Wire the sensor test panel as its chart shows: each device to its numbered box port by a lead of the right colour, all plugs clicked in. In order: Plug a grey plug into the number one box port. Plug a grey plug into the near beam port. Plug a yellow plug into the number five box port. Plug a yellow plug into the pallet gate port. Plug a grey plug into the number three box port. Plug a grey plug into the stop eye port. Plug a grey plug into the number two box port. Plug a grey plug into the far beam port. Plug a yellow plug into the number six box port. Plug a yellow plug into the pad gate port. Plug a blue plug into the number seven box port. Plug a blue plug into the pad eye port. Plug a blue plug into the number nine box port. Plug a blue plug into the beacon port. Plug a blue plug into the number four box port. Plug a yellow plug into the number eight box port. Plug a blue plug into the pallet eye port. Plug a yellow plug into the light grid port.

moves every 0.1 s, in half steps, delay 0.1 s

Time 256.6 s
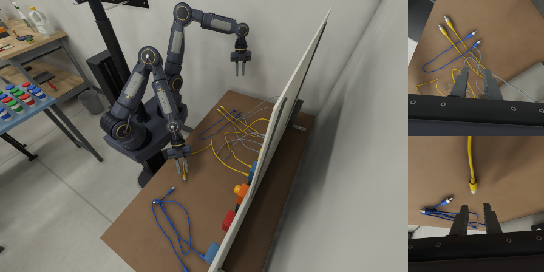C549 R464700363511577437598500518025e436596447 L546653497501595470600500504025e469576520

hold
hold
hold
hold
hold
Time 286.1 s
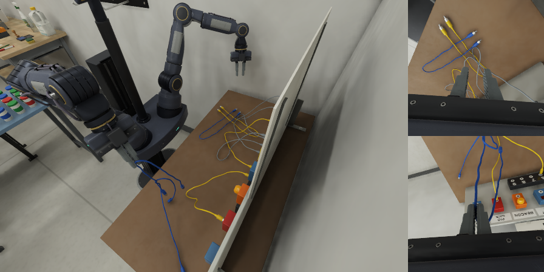C549 R449604316531592474566499576003e367571373 L545652497501595470600500504025e469576520

hold
hold
hold
hold
hold
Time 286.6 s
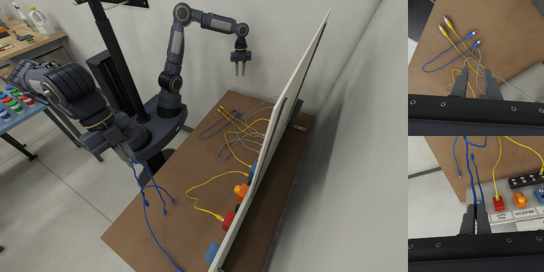C549 R449604316531592474566500575003e367571373 L545653497501595470600500504025e469577520

hold
R498474499
R501450498498498499500
R500450500
R497466501
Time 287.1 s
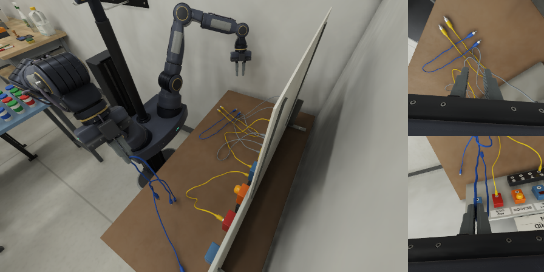C549 R449596316531591473565500576003e370570373 L545653497501595470600500504025e469577520

R497480501
hold
hold
hold
hold
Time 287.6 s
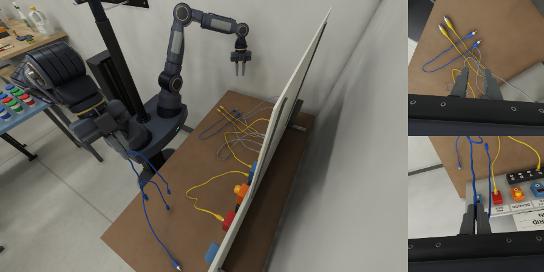C549 R449594316531591473565500576003e371570373 L545653497501595470600500504025e469577520

hold
hold
hold
R496538500
R498576504500502500500
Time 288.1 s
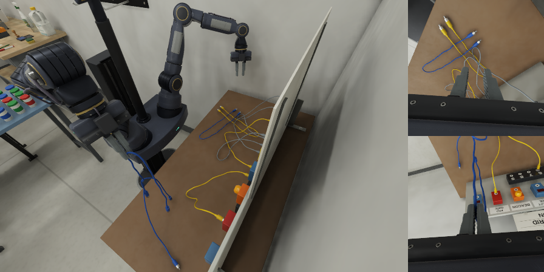C549 R449598316531591473565500576003e370570373 L545653497501595470600500504025e469577520

R510590517
R522576531
R516510524
R503454508
R485488485
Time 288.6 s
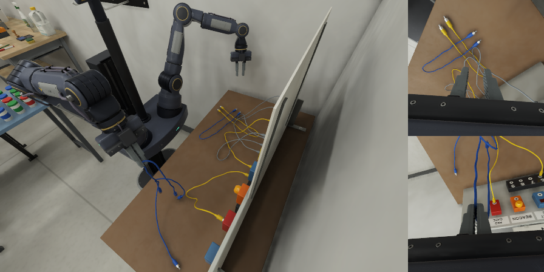C549 R453607320531591473566500575003e368571373 L545653497501595470600500504025e469576520

R469542465
R461508458
R462456461
R477488477
R493542495
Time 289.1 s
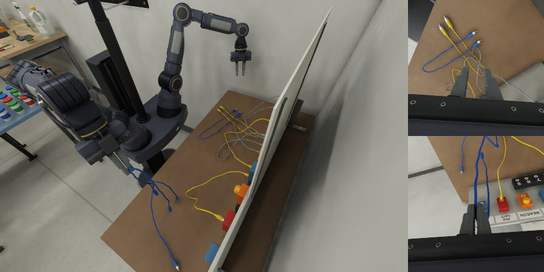C549 R445610311531591473566500575003e366571373 L545653497501595470600500504025e469576520

R512510518
R524448531
R518450525
hold
R497498501
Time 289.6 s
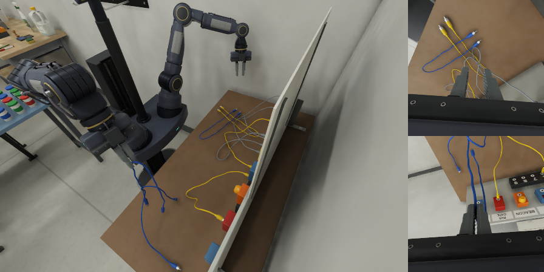C549 R449604316530591473566500575003e368571373 L546653497501595470600500504025e469577520

hold
hold
hold
hold
hold
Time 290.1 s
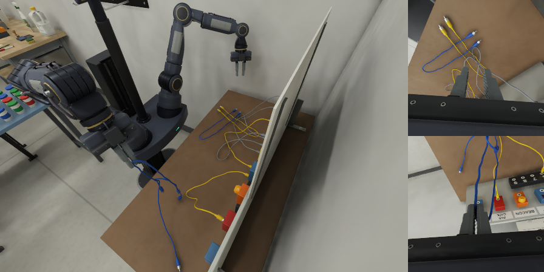C549 R449604316531591473566500575003e367571373 L545653497501595470600500504025e469577520

hold
R497472501
R499448502500498500500
R499450502
R497466501
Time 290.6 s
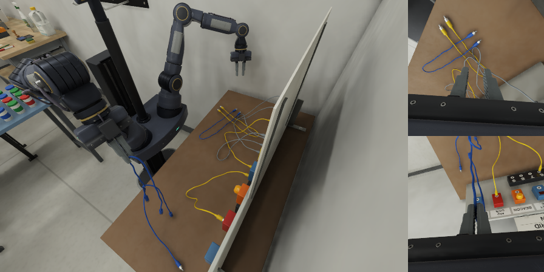C549 R449596316531591474565500576003e370570373 L545653497501595470600500504025e469576520

R497482501
hold
hold
R498498499
hold
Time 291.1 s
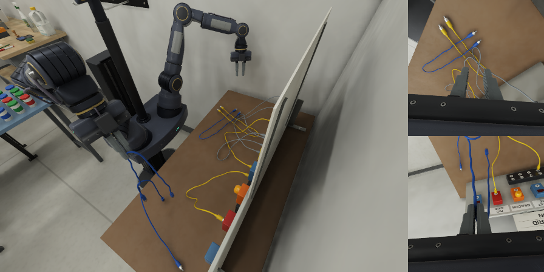C549 R449594316531591473565500576003e371570373 L545653497501595470600500504025e469577520

hold
hold
hold
hold
hold
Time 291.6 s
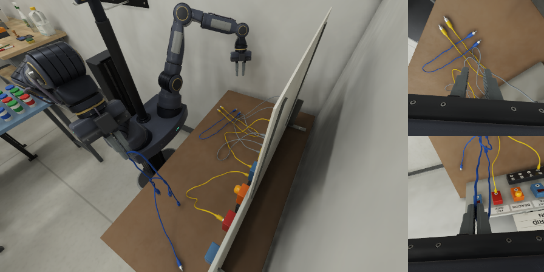C549 R449594316531591473565500576003e371570373 L545653497501595470600500504025e469577520

R496538500
R493576497501502498500
R482588482e465512496
R471576471
R479512478
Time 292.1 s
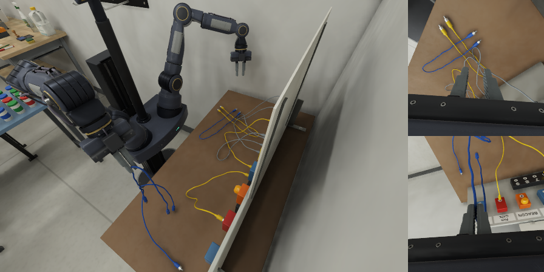C549 R445612311531591474566499575003e365572373 L545653497501595470600500504025e469577520

R492456494
R512486518
R527540535
R533508542
R531456541
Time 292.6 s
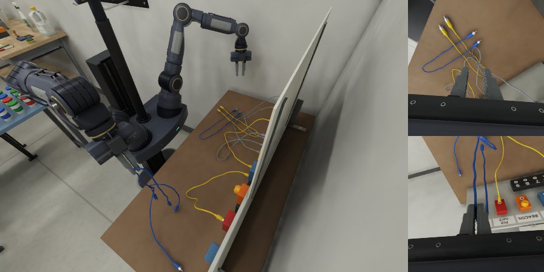C549 R450611317531591473566500575003e366571373 L545653497501595470600500504025e469577520

R518488525
R503540508
R481510483
R469450470
R475450477
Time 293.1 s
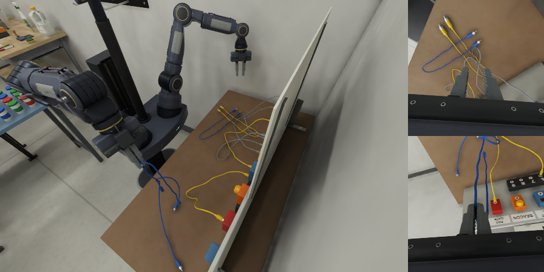C549 R450606317531591474566499575003e367571373 L545652497501595470600500504025e469577520

R490480492
hold
hold
R497500501
hold
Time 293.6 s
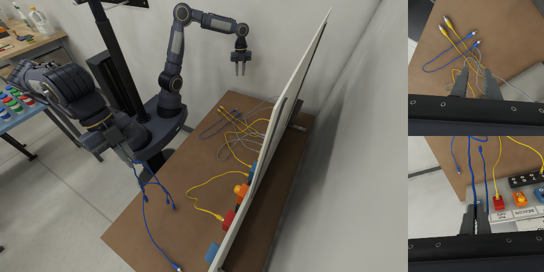C549 R449604316531591473566500575003e367571373 L545653497501595470600500504025e469577520

hold
hold
hold
hold
hold
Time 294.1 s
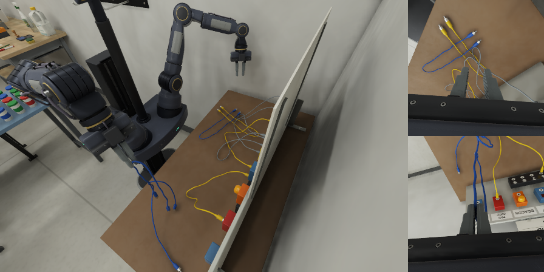C549 R449604316531591473566500575003e367571373 L545653497501595470600500504025e469577520

hold
hold
hold
hold
hold
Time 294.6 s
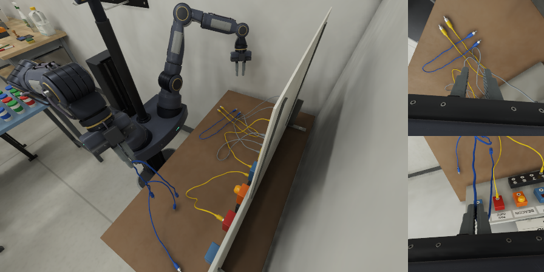C549 R449604316531591473566500575003e367571373 L545653497501595470600500504025e469577520

hold
hold
hold
hold
hold
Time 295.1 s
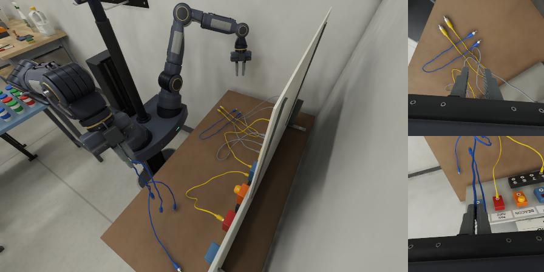C549 R449604316531591473566500575003e367571373 L545653497501595470600500504025e469577520

hold
hold
hold
hold
hold
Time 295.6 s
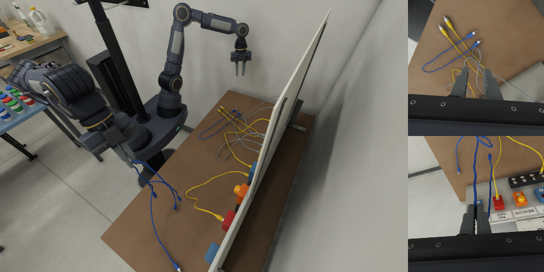C549 R449604316531591473566500575003e367571373 L545653497501595470600500504025e469577520

hold
hold
hold
hold
hold
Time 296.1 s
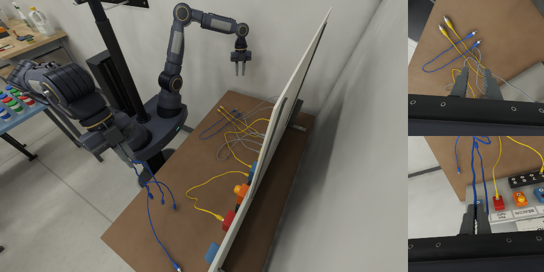C549 R449604316531591473566500575003e367571373 L545653497501595470600500504025e469577520

hold
hold
hold
hold
hold
